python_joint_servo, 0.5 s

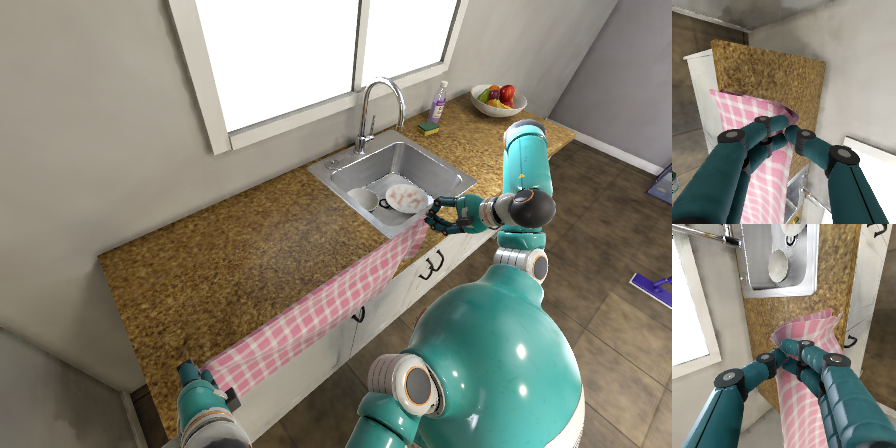R joints 169 58 -56 130 116 -110 -68, 293 -76 1180, 72 1 -70, -70 0 -72, 0, tips 0 -6 146, 12 4 146, -12 4 147. L joints 149 141 -57 110 -69 104 8, 294 523 1181, 72 -1 -69, 69 -1 72, 0, tips 0 9 145, 12 -3 146, -12 -2 146. Torso joints 355. Camera 60 464 1722, 49 -45 -74, -64 -77 5
right.servo_j([2.942, 1.020, -0.980, 2.276, 2.029, -1.922, -1.185])
right.gripper.move(0.000)
right.move_thumb(0.000, -0.006, 0.146)
right.move_index(0.012, 0.004, 0.146)
right.move_middle(-0.012, 0.004, 0.147)
left.servo_j([2.592, 2.467, -1.001, 1.914, -1.209, 1.818, 0.133])
left.gripper.move(0.000)
left.move_thumb(0.000, 0.009, 0.145)
left.move_index(0.012, -0.003, 0.146)
left.move_middle(-0.012, -0.002, 0.146)
torso.move(0.355)

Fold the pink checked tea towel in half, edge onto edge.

right.servo_j([2.941, 1.021, -0.980, 2.276, 2.028, -1.922, -1.186])
right.move_thumb(0.000, 0.023, 0.127)
right.move_index(0.012, -0.018, 0.134)
right.move_middle(-0.012, -0.021, 0.133)
left.servo_j([2.591, 2.471, -0.992, 1.908, -1.205, 1.828, 0.127])
left.move_thumb(0.000, -0.019, 0.128)
left.move_index(0.012, 0.017, 0.134)
left.move_middle(-0.012, 0.020, 0.133)
